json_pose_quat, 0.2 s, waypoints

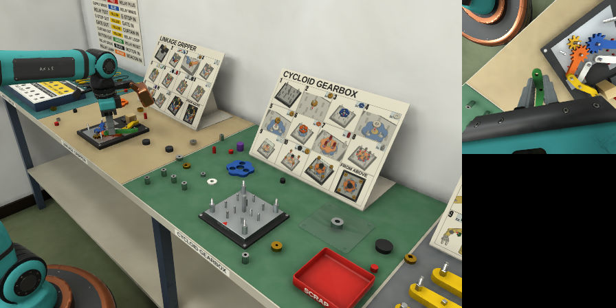R 482 -52 926, 0 0 -100, 67 74 0, 17. Base. Camera -370 -927 1498, 77 39 -50, 45 -89 0
{"arm": {"position": [0.482, -0.052, 0.926], "rotation": [0.001, 0.359, 0.933, -0.001], "gripper": 0.017}, "base": [0.000, 0.000, 0.000]}

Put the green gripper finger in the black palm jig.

{"arm": {"position": [0.528, 0.000, 0.936], "rotation": [0.001, 0.322, 0.947, -0.001], "gripper": 0.001}}
